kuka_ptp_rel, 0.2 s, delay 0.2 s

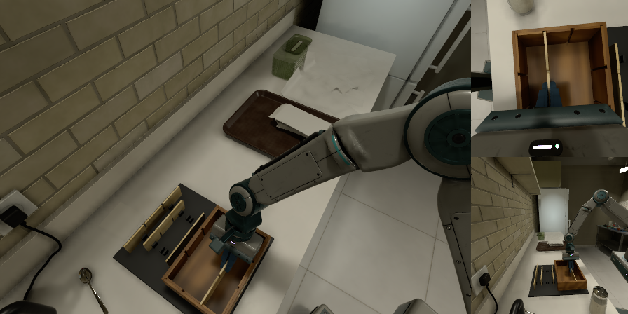R joints 19 43 31 113 5 33 -106, 499 132 53, -11 39 -91, 96 29 1, 3. Torso joints 580. Camera 339 254 734, 46 -41 -78, -65 -76 1

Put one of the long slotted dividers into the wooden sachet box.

PTP_REL {A1 0.15, A2 0.25, A3 0.09, A4 -0.34, A5 0.11, A6 0.63, A7 -0.04}
GRIP(18.1)
